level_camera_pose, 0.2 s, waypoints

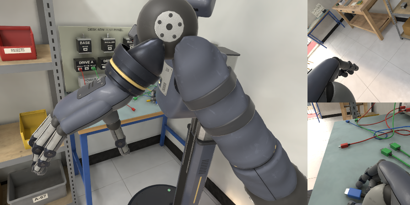R 83 653 1283, 8 74 -67, -99 0 -12, 17, tips 17 24 124, 16 69 125, 6 43 74, -10 40 66, -21 39 60. L -86 225 247, 0 100 0, 97 0 22, 96, tips 15 12 123, 21 -106 124, 4 -106 125, -13 -107 122, -28 -104 102. Base. Camera 666, 4 46 89, 100 -9 0
R521663571508574433401500488017t500500500i500500500m500500500r500500500l500500500 L478556312500600500597500522096t500500500i500500500m500500500r500500500l500500500 B500500500

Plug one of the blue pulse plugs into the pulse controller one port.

R521664571509574433401500487009t498505500i499495500m500500499r500500499
